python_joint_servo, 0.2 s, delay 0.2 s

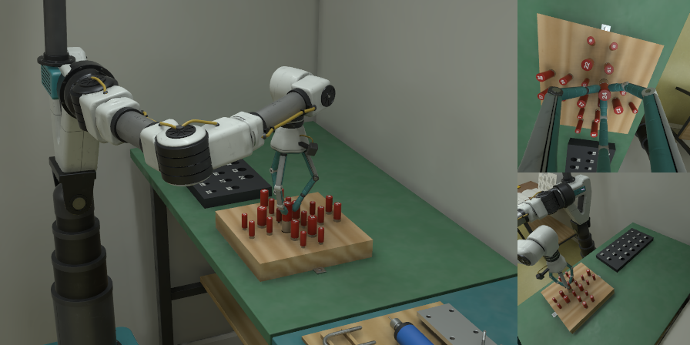R joints 103 84 -92 108 -87 98 43, 413 -416 965, -2 -1 -100, -95 33 2, 18, tips 0 -14 198, 14 8 199, -14 8 199. Torso joints 317. Base. Camera -356 -1986 1819, 37 84 -40, 91 -41 0
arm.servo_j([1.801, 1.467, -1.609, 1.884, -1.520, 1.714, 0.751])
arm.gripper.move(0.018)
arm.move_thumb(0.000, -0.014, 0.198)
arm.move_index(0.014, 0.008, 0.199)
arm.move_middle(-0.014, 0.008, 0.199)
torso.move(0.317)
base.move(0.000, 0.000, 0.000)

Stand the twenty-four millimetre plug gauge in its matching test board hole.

arm.servo_j([1.790, 1.471, -1.613, 1.887, -1.526, 1.700, 0.750])
arm.gripper.move(0.003)
arm.move_thumb(0.000, 0.002, 0.192)
arm.move_index(-0.011, -0.004, 0.188)
arm.move_middle(0.011, -0.005, 0.188)
